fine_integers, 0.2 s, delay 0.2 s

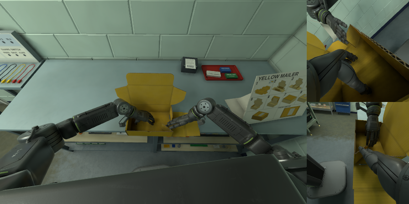R 308 -180 853, -53 6 -84, 48 84 -24, 23, tips 46 87 63, 22 121 81, 4 125 90, -15 122 82, -34 103 71. L 400 11 812, 0 -3 -100, 14 99 -3, 81, tips 13 11 102, 18 -89 104, 4 -90 105, -11 -90 102, -23 -86 87. Base. Head -7 56. Camera 121 -9 1459, 55 -7 -83, -12 -99 0
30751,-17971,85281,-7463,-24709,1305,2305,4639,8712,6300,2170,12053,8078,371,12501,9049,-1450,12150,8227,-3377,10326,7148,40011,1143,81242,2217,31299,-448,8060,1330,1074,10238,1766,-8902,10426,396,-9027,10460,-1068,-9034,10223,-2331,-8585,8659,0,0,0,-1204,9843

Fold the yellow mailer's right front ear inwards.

30563,-16716,85614,-6897,-24519,1666,2392,4652,8753,6325,2345,12011,8203,373,12880,8564,-1452,12147,8231,-3385,10338,7132,39968,1224,80434,2181,31351,-278,7277,1358,617,10369,1759,-8899,10433,193,-8628,10662,-1062,-9052,10226,-2337,-8561,8667,7,6,5,-1200,9839
